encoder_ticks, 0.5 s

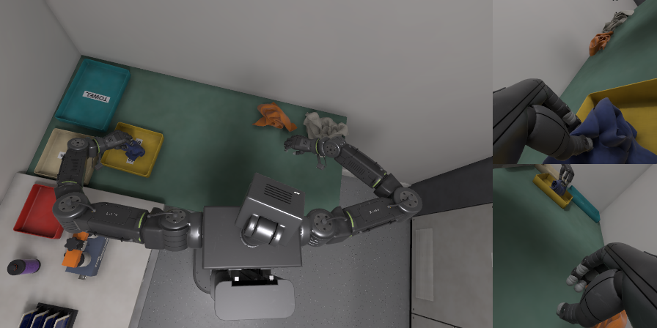R joints 77 81 -92 124 108 -38 -40, 408 -213 133, 7 16 -98, 38 91 17, 22, tips 13 22 105, 18 57 105, 4 57 105, -10 57 102, -23 59 92. L joints 48 83 -76 71 165 -61 -108, 448 456 73, 22 -34 -91, -49 77 -40, 6, tips 13 -23 105, 14 -42 105, 3 -42 106, -11 -40 102, -23 -40 91. Torso joints 710. Base. Camera 6 103 1213, 30 -11 -95, -2 -99 11
2922,2975,1001,3458,3282,1620,1591,22,13,22,105,18,57,105,4,57,105,-10,57,102,-23,59,92,2594,2988,1184,2860,3922,1356,823,6,13,-23,105,14,-42,105,3,-42,106,-11,-40,102,-23,-40,91,710,0,0,2048

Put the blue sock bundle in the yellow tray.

2922,2975,1001,3458,3282,1620,1590,23,13,22,104,18,57,105,4,57,105,-10,57,102,-23,59,92,2247,2904,1569,2700,3933,1221,753,0,15,-44,99,16,-30,100,4,-35,102,-10,-39,102,-23,-40,91,710,0,0,2048
